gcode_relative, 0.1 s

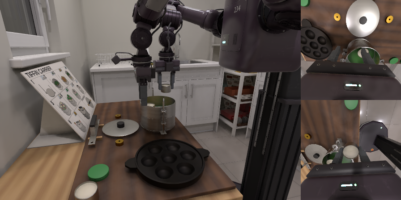R 360 -103 934, 0 0 -100, -97 -25 0, 47. L 459 64 930, 0 0 -100, 15 -99 0, 66. Base. Camera 428 645 1115, 1 -95 -31, -100 0 -2

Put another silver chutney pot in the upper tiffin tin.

T1 G91 G1 X4.3 Y11.2 Z6.0 A0.2 B0.2 C-4.7 S42.8
T2 G91 G1 X9.1 Y24.3 Z-3.3 A0.0 B0.0 C0.0 S66.5
